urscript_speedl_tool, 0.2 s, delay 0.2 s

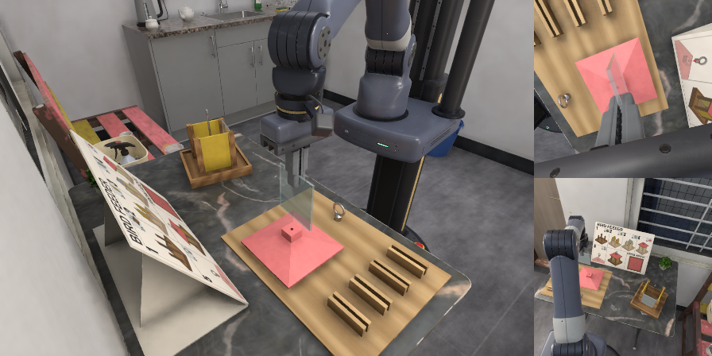R 40 314 452, 0 100 -1, -82 -1 -57, 3. Base. Camera 545, -2 57 82, 100 4 0

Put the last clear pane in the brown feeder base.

speedl(in_tool([-0.222, 0.008, -0.033, 0.00, -0.03, 0.17]), a=5)
rq_move(255)
set_base([0.000, 0.000, 0.00])
